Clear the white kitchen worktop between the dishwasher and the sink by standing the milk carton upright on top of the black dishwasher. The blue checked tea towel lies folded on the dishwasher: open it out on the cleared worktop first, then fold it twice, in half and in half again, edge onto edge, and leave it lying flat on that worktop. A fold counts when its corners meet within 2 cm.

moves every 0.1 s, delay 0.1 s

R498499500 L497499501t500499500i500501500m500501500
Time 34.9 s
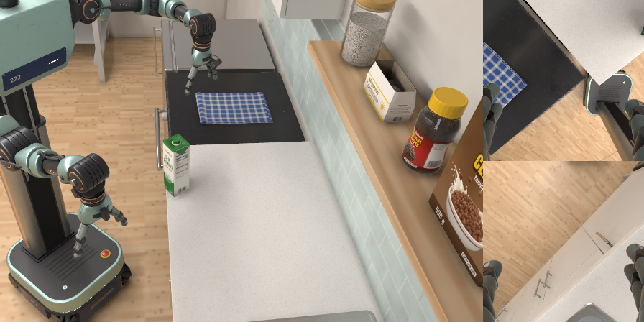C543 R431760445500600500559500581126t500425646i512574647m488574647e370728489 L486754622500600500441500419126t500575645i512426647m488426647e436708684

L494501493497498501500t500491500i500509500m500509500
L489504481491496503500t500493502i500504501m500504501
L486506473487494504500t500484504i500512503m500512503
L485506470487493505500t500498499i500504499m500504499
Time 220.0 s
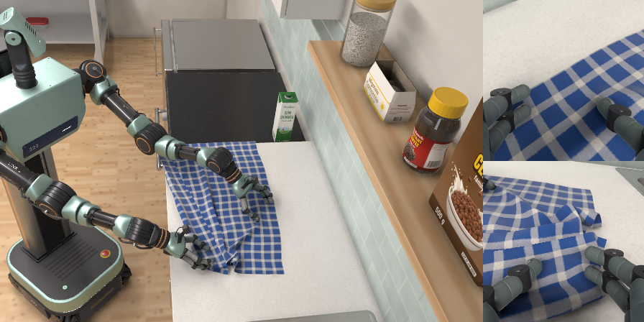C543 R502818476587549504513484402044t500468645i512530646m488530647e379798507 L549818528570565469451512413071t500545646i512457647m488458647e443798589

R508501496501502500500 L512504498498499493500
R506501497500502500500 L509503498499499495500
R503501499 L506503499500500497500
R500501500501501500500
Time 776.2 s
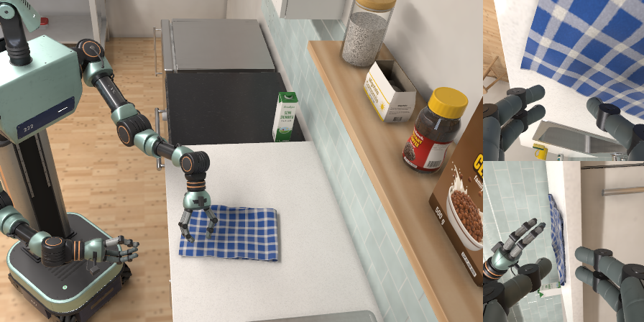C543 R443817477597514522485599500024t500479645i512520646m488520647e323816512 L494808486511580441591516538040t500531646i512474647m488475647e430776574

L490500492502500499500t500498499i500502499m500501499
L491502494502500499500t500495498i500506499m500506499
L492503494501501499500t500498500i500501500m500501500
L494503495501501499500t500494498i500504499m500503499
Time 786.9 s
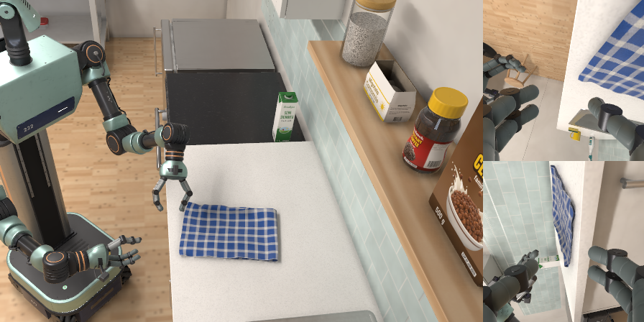C543 R445810474588516546484599495053t500464645i512535647m488535647e333808497 L470795506499569428597518517053t500536645i512465647m488465647e417800588

R489492502498503501500t500495500 L486497526496506501500
R489492503498503501500t500495500i500505500m500505500 L487497525496505501500t500505500i500495500m500495500
R490491503498503501500 L488497524496505501500
R491493502499503501500 L489497520497504501500
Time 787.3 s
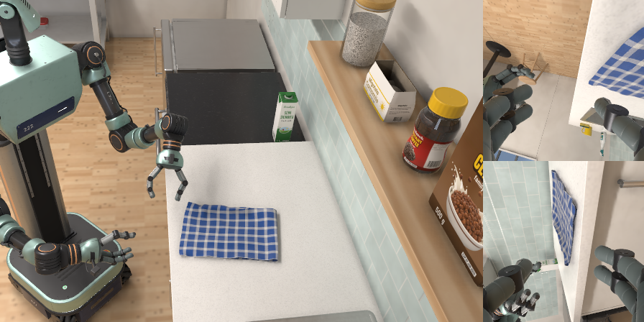C543 R441807474589519541482598493066t500458645i512541647m488541647e326810499 L464794517493565424598520509066t500542645i512459647m488459647e417805598

R494495502499502501500 L492498514498503501500
R496497501 L495499508
hold
hold
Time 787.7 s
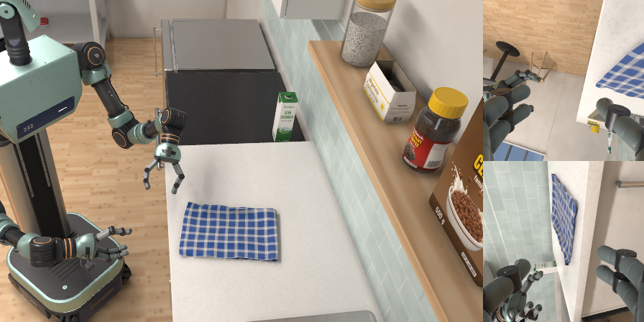C543 R438805475590521538480598492069t500456645i512543647m488543647e323811499 L460793524489562422598521503070t500544645i512457647m488457647e418808606

hold
hold
hold
hold
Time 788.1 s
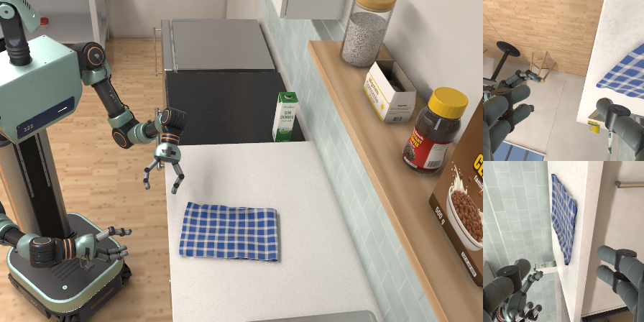C543 R438805475590521538480598492069t500456645i512543647m488543647e323811499 L460793524489562422598522503070t500544645i512457647m488457647e418808606

hold
hold
hold
hold
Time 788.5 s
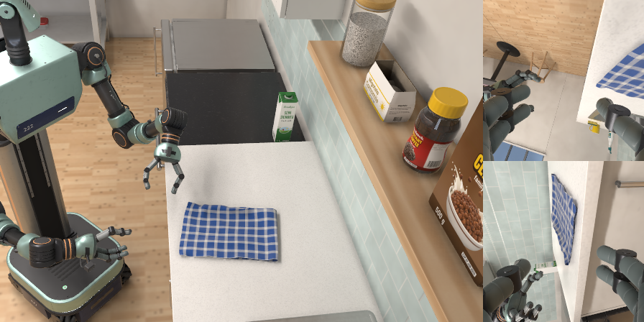C543 R438805475590521538480598492069t500456645i512543647m488543647e323811499 L460793524489562422598522503070t500544645i512457647m488457647e418808606

hold
hold
hold
hold
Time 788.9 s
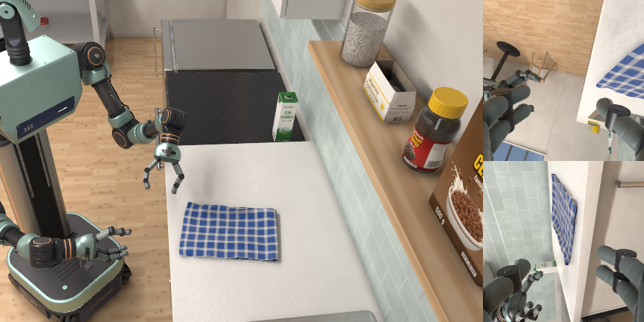C543 R438805475590521538480598492069t500456645i512543647m488543647e323811499 L460793524489562422598522503070t500544645i512457647m488457647e418808606

done
